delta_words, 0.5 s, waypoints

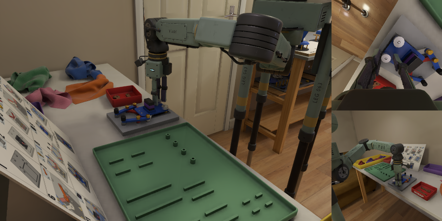R -26 383 851, 0 100 0, -40 0 -92, 33. Camera 436, 0 45 89, 100 -1 0

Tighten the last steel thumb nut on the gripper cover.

R right 1 ccw 65
